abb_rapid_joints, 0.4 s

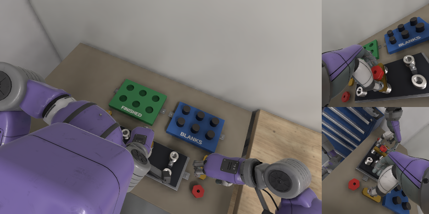R joints 149 70 -102 111 131 -75 -52, 423 -211 121, 0 0 -100, -1 100 0, 45, tips 15 17 125, 23 77 125, 6 77 125, -10 40 66. L joints 153 19 -99 126 82 -94 121, 422 -1 103, 0 0 -100, -96 -27 0, 52, tips 15 -13 124, 24 -80 125, 6 -80 125, -10 -40 64. Torso joints 329. Camera 262 -84 709, 46 15 -87, 42 -91 7
T_ROB_R: MoveAbsJ [149.0,70.4,-101.7,110.7,131.0,-74.8,-51.6], vmax, fine, tool0;
T_ROB_R: g_MoveTo 45.3;
T_ROB_R: Set_thumb [15.0,16.7,124.8];
T_ROB_R: Set_index [23.2,76.9,125.4];
T_ROB_R: Set_middle [6.2,76.9,125.4];
T_ROB_R: Set_ring [-10.0,40.1,66.2];
T_ROB_L: MoveAbsJ [152.7,18.8,-98.9,126.0,81.8,-93.8,120.8], vmax, fine, tool0;
T_ROB_L: g_MoveTo 51.9;
T_ROB_L: Set_thumb [14.5,-13.4,124.2];
T_ROB_L: Set_index [23.7,-80.1,125.0];
T_ROB_L: Set_middle [6.1,-80.3,125.2];
T_ROB_L: Set_ring [-9.9,-40.0,63.8];
Set_torso [329.2];

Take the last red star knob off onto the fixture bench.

T_ROB_R: MoveAbsJ [148.9,70.3,-101.8,110.7,131.0,-74.7,-51.7], vmax, fine, tool0;
T_ROB_R: g_MoveTo 45.4;
T_ROB_R: Set_thumb [15.1,16.6,124.8];
T_ROB_R: Set_index [23.2,77.1,125.5];
T_ROB_R: Set_middle [6.2,77.1,125.4];
T_ROB_R: Set_ring [-10.0,39.8,66.5];
T_ROB_L: MoveAbsJ [145.6,38.0,-95.5,131.0,76.6,-65.4,63.0], vmax, fine, tool0;
T_ROB_L: g_MoveTo 51.4;
T_ROB_L: Set_thumb [14.7,-12.9,124.2];
T_ROB_L: Set_index [23.3,-79.5,125.6];
T_ROB_L: Set_middle [6.1,-80.1,125.1];
T_ROB_L: Set_ring [-9.9,-40.0,66.1];
Set_torso [330.1];
